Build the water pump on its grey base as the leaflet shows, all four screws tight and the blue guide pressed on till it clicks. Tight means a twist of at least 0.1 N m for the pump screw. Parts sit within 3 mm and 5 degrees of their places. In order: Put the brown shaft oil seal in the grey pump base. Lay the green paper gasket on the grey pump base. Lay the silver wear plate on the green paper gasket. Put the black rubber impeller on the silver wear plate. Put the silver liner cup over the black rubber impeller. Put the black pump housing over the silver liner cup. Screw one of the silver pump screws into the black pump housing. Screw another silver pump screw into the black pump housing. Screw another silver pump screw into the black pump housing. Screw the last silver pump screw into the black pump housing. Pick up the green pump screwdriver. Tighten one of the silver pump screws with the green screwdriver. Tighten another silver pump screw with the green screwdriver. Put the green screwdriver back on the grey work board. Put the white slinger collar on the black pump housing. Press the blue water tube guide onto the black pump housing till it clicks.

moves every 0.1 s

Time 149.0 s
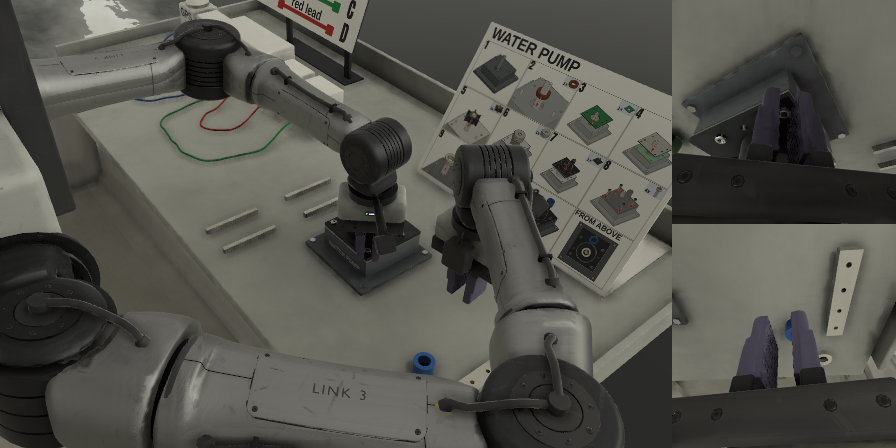C540 R546650394500600500570500428015e540607313 L515661425499600500400499506011e452607476

L500501492
hold
hold
L499500500
hold
hold
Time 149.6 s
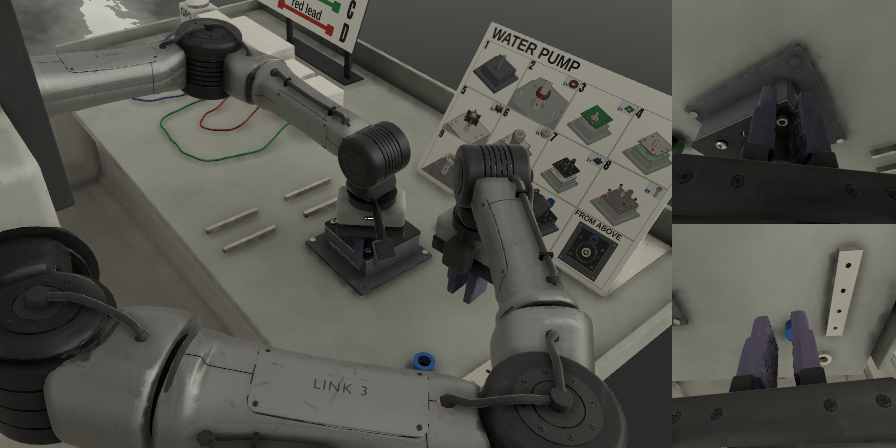C540 R546650394500600499570500428015e540606313 L515662423500600500400500506015e453606475

hold
hold
L500500500500500500485
hold
hold
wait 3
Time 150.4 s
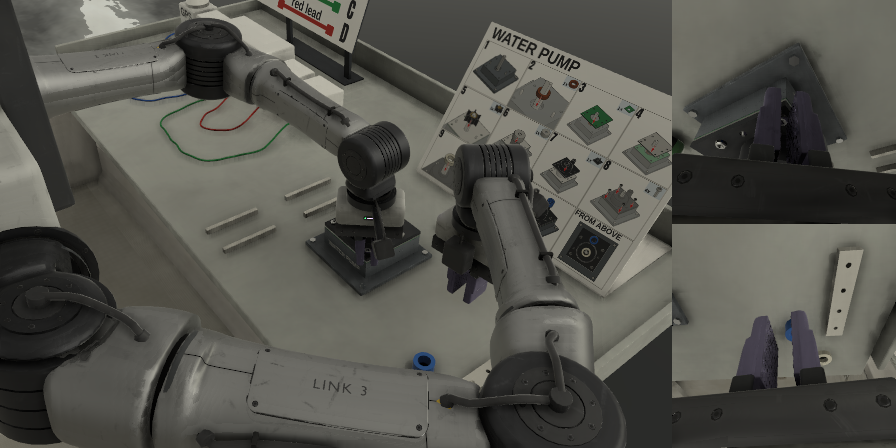C540 R546650394500600499570500428015e540606313 L515662423500600500400500506009e453606475

L499500500500512500500
L497500501500532500500
L496500502500548500500
L496500503500553500500e499496503
L497500502500543500500
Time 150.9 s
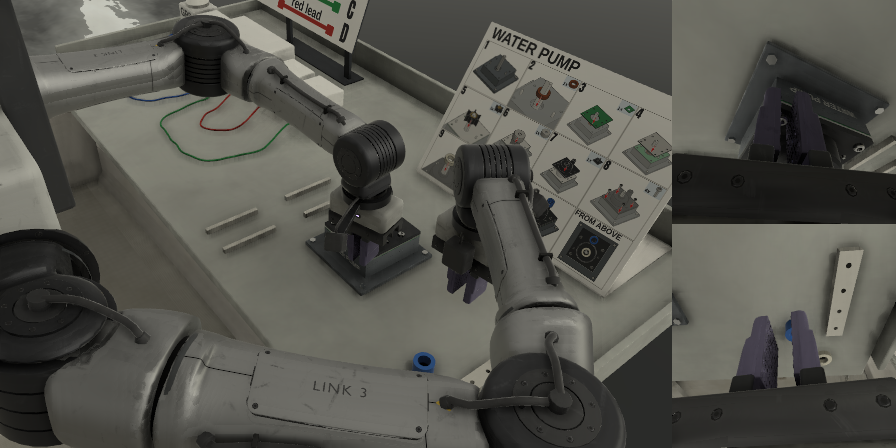C540 R546650394500600500570500428015e540607313 L513662424500600500425500566009e452606476

L499500501500522500500
L500500500500507500500
hold
hold
R501502511498491502540 L500500500500500500514
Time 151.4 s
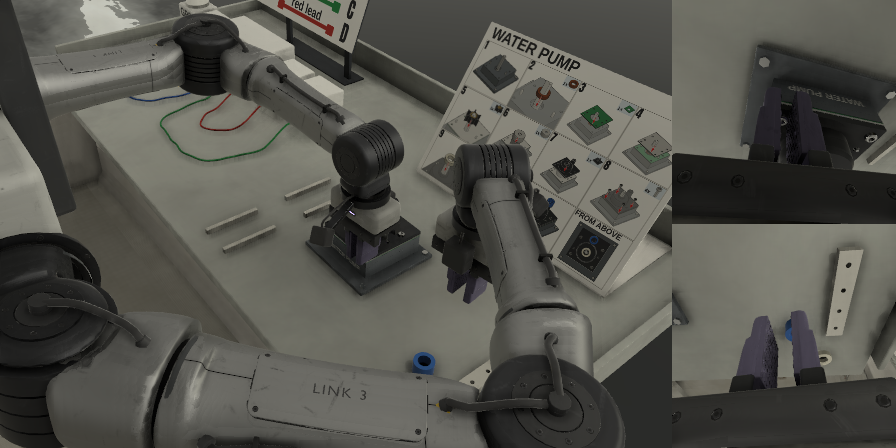C540 R546650394500600499570500429015e540607313 L513662424500600500433500574009e451606477

R503505524495480504540 L500498499500500500506
R505508538492469505540 L500486498
R506510546489462505540 L498472498500498500540
R507511553487457505540 L489462505499486501540
R509512556486454503535 L477470517497472502540
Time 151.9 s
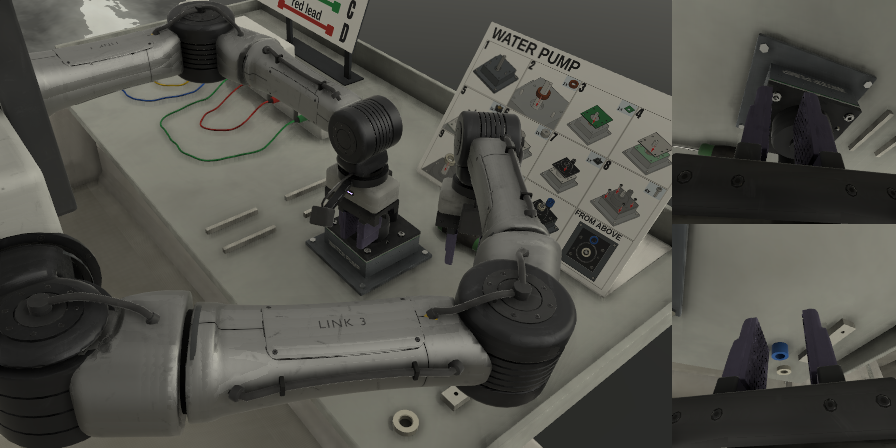C540 R549654416497598480599500484036e539608340 L510651425499600499424500565026e450601478

R509513555486454500500e478495579 L465478527495459503540e466489535
R509512555486454498500e471493577 L459481532494452503540e458490540
R511511554487456496500e466495572 L458483535493448502540e451493542
R510510550488459494500 L457485535492447501540e443497542
R508507539491468494500 L457483535492446499536e439494538
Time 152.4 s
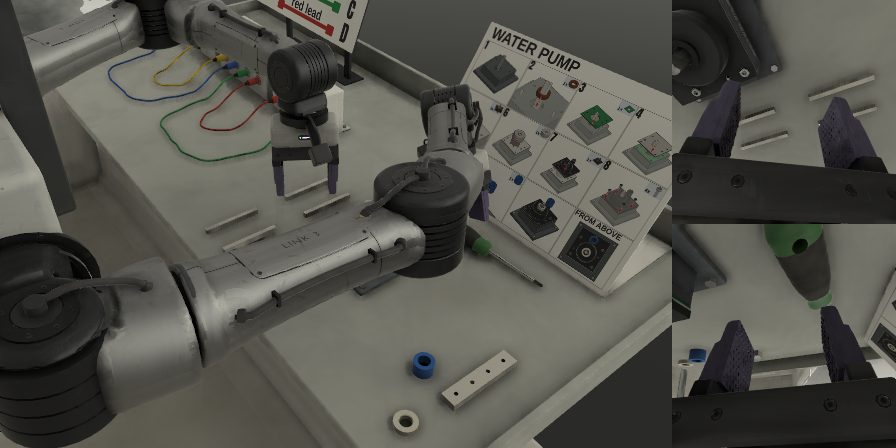C540 R554660442523590464582501557057e524607378 L489642441503599487401501483071e428597498

R507505528495478495500 L458483536492447498500e434494534
R505502515498488497500 L460484535493449497500
R502501505499495498500 L463486532494453497500
R501500500 L472488525496463497500
L480491518497474497500
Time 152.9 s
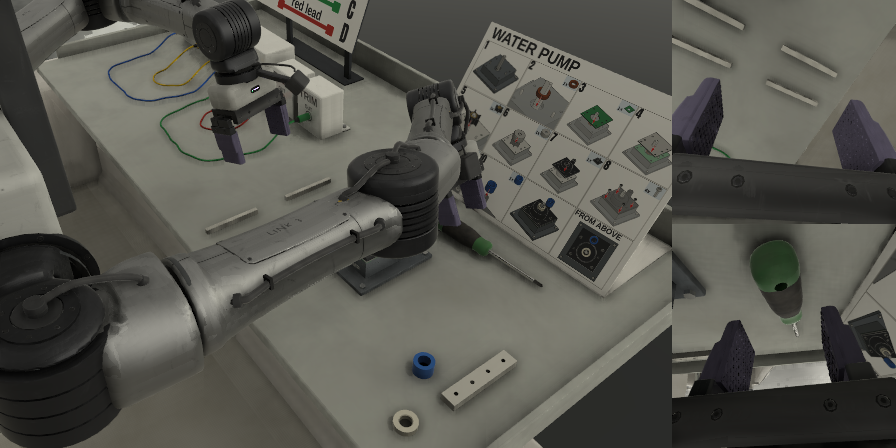C540 R555661448532588465573501568057e518607387 L471634457521597486443501418093e397594511

L490496510499486499500
hold
hold
hold
R499510501501502500500
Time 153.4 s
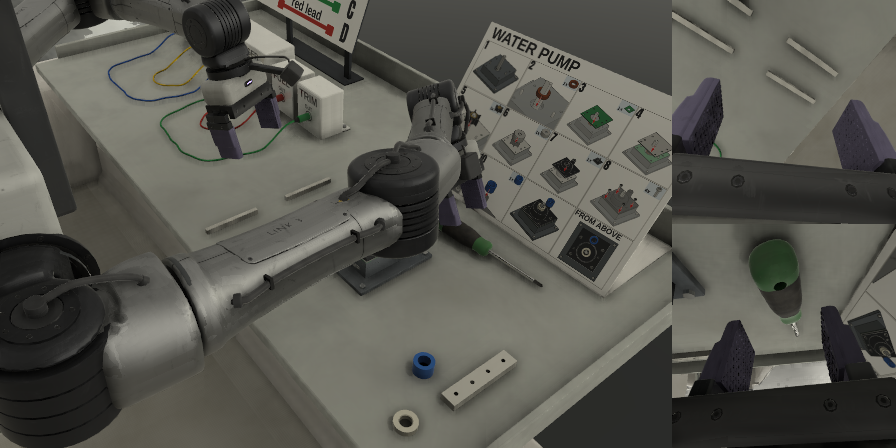C540 R555661448532588465573500568057e518607386 L469633459522597488450500413093e393594512

R500518501501503500500
R499521501
R499517501500501500500e493507506
R500514501500501500500
R500513500
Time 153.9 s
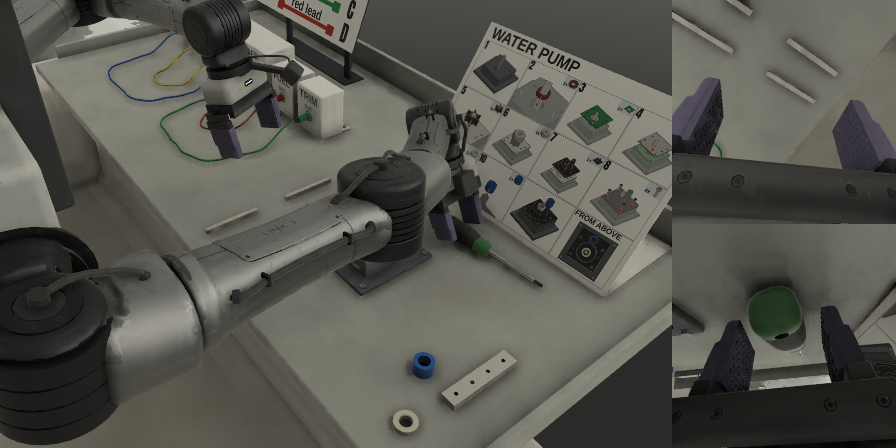C540 R555670448531588464576500566057e515612389 L469633459522597488450500414093e393593512

R500509500
hold
L500499501
R500500500500500500460
R500500500500500500460
R500500500500500500460
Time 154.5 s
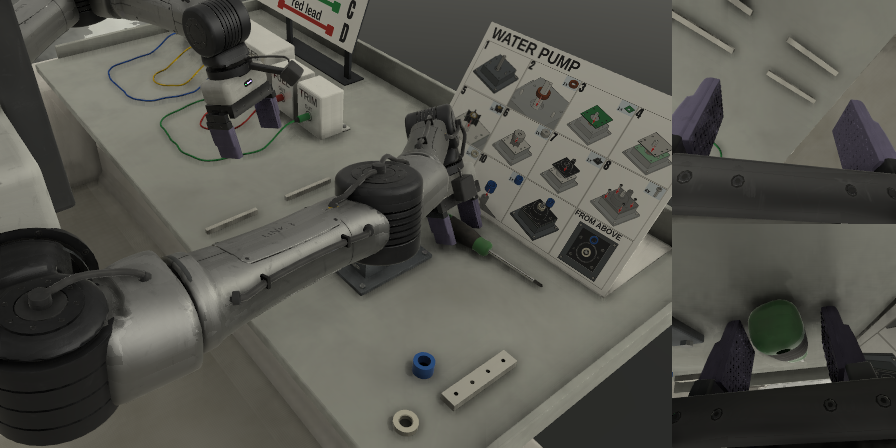C540 R555672448531588465575500566057e514613390 L469633459522597488450500414093e393593512

hold
hold
hold
hold
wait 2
R500500500500500500460
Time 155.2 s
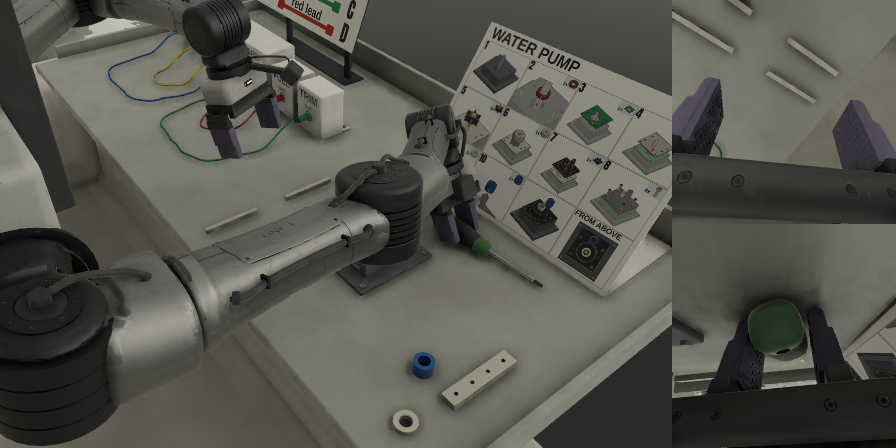C540 R555672448531588465575500566035e514613390 L469633459522597488450500414093e393593512

R500500500500500500461
hold
hold
hold
R500483500501500501500
R498464499502499502500
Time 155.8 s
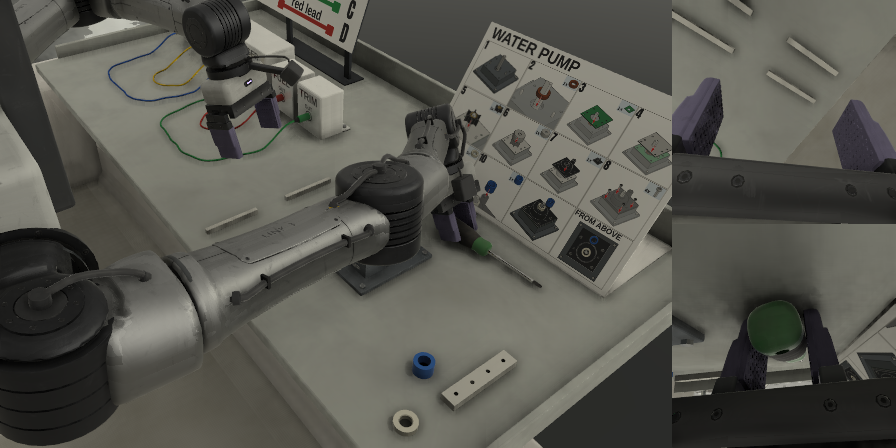C540 R555670448530589465575500566033e515612389 L469634459522597488450500414093e393593512

R496448498507496506500
R491443496512494511500
R486439494516492517500e530468458 Le500501500
R484438494518490520500e525472458
R483438494518489521500e519478462
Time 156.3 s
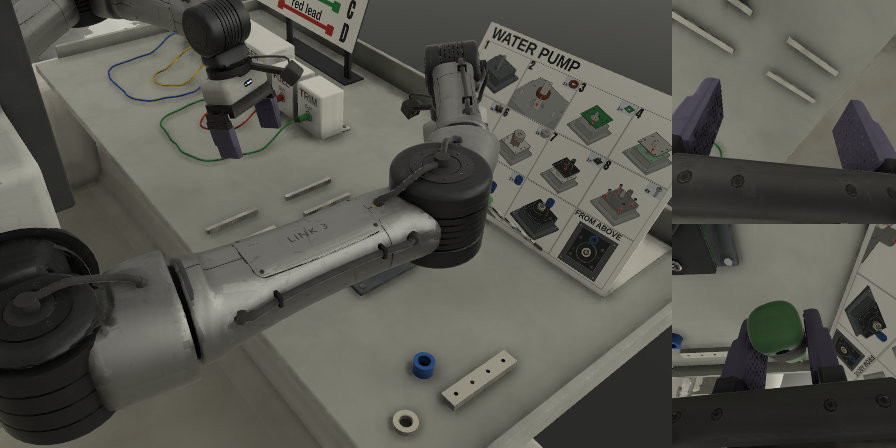C540 R550641447513598488567500574033e529597372 L469633459522597488450500414093e393594512

R481440493518489523500e515486466
R477447491520488528500e514497468
R475457490522486533500e513508471
R472473488522484537500
R470482486521483539500
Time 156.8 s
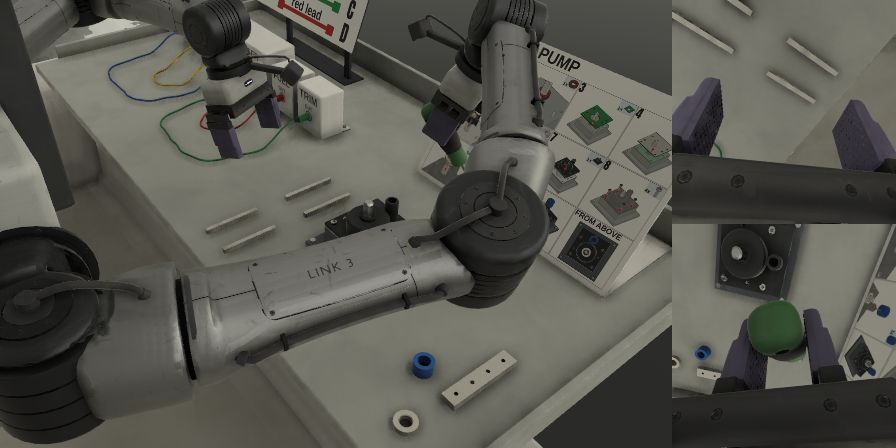C540 R538617442462590521548500588033e536597356 L469633459522597487450500414093e393593512

R471489485518483541500
R474493485515484539500
R483506490510489527500
R492518496505495513500
R497517499
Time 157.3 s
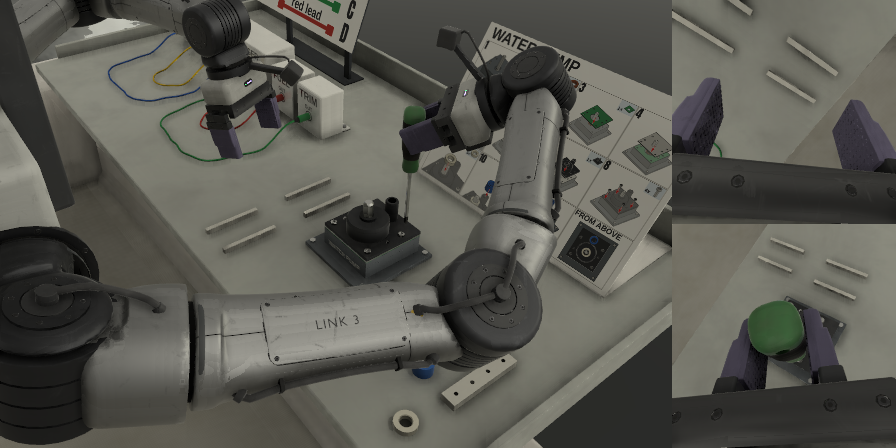C540 R527617436419553524528499596033e535615352 L469633459522597488450500414093e393593512

R499507500500500501500
hold
hold
R500502499
R500503498
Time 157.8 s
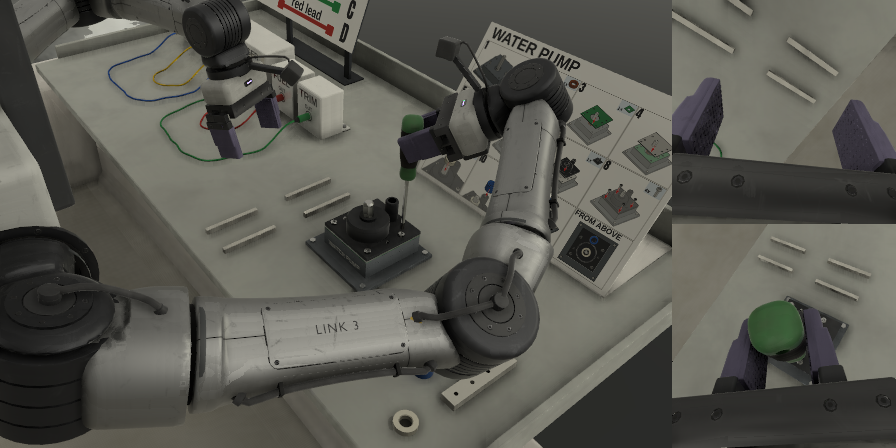C540 R527619436418552524528500596033e535617352 L469633459522597488450500414093e393593512

R500504498500501501500
R500505499500503501500e502501492
R500506498500506500500e503504489
R501505498500508500500e503504485
R501505499500512500500
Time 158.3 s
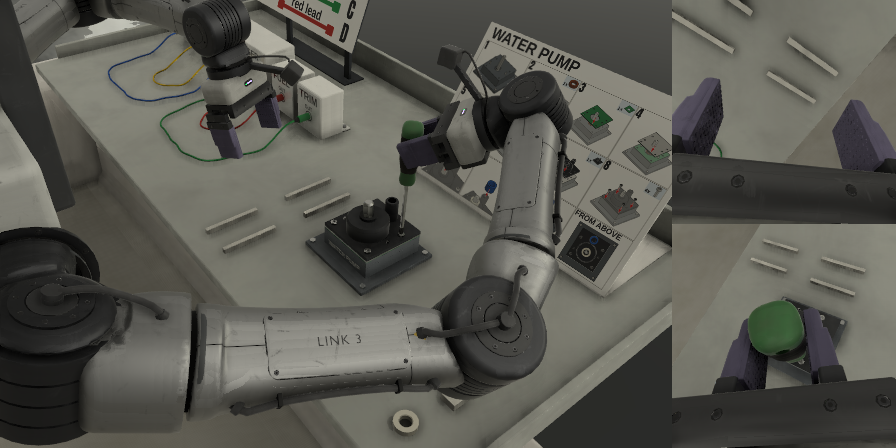C540 R527621435420551532537499593033e536619347 L469633459522597488450500414093e393594512

R501505500499516500500
R500505500499524499500
R499505501499531499500
R499505500499535499500
R500505501498535500500
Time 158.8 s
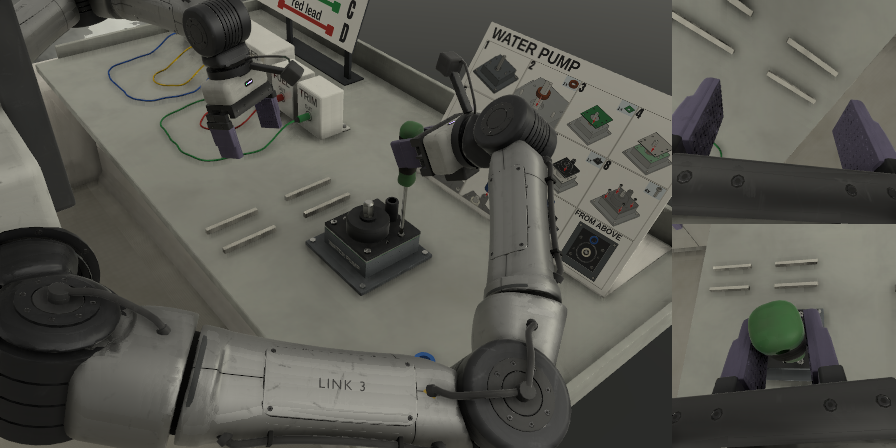C540 R527621436444550566576498565033e538622330 L469633459522597487450500414093e393594512

R501505501497536500500e503489465
R500505500497534500500
R500505499498523500500
hold
R500505499497504501500
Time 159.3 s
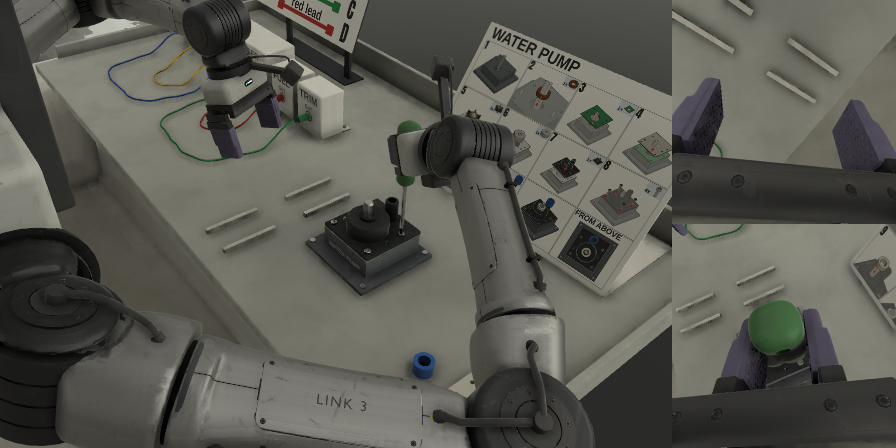C540 R527621436471550582594498534033e539618319 L469633459522597488450500414093e393594512

hold
hold
R501501501497495501500
R500495501497487501500
R494486497498482501500
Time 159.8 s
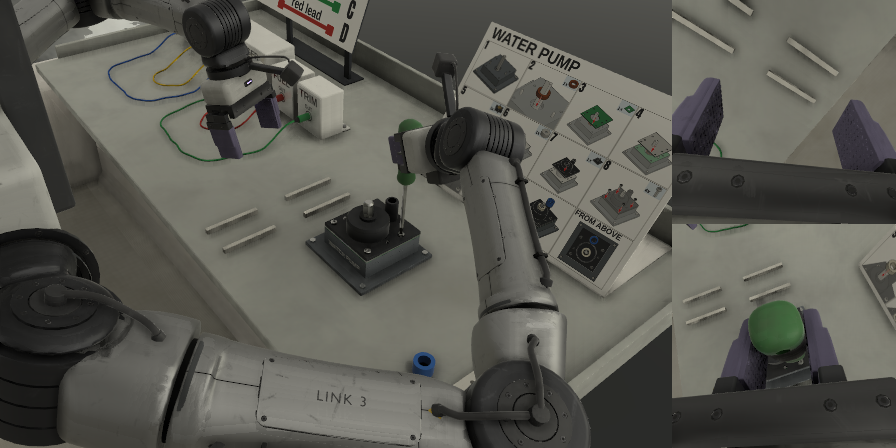C540 R527620436462551577590500544033e539619321 L469633459522597488450500414093e393594512

R486480491499481501500
R475486481500484500500
R467496475501487500500e499501485
R471508478500492500500
R483514487500495500500
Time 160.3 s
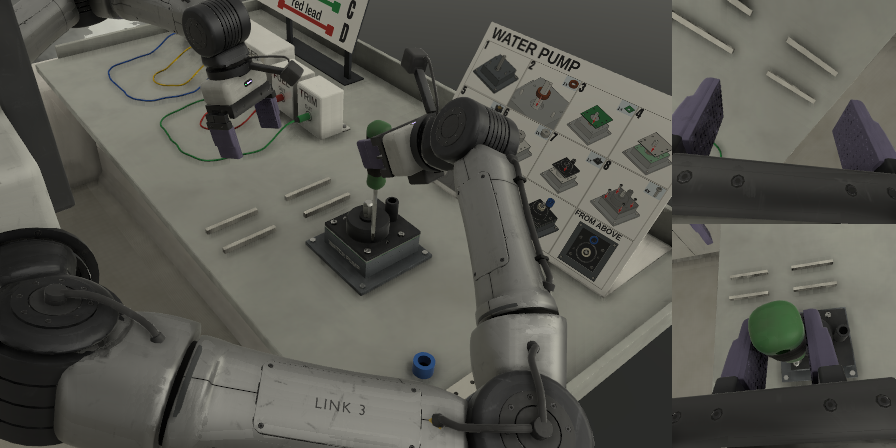C540 R514617427446552566578500563033e539618319 L469633459522597487450500414093e393594512

R493511496
R498504499
hold
hold
R500501500
R501502499
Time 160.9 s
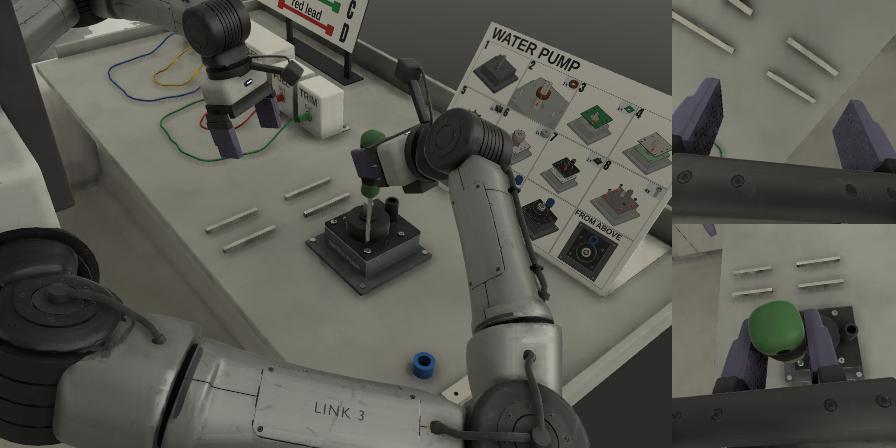C540 R513619426445551566577500564033e538620318 L469633459522597488450500414093e393594512

R501504499500502500500
R500505500500503500500
R500506499500505500500
R501506498500508500500
R501506498499512500500
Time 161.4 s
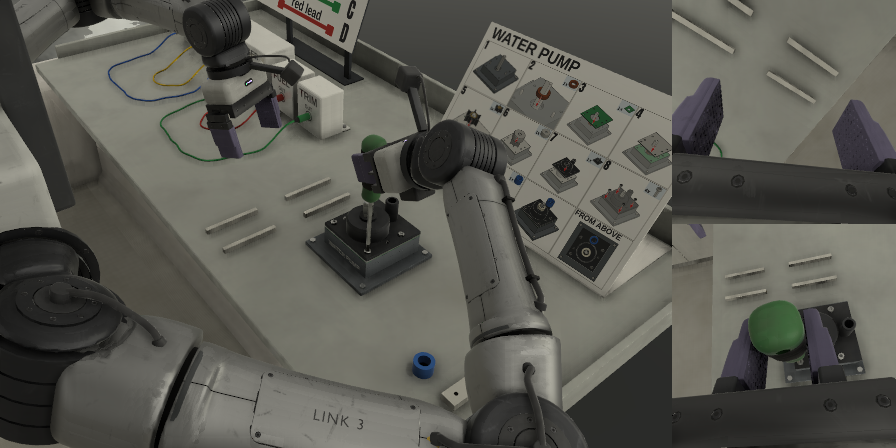C540 R514621426451550572583499556033e538621315 L469633459522597488450500414093e393594512

R500506499498516500500
R500506500498523499500
R500506500498530500500
R500506500498533500500
R501506500497534501500
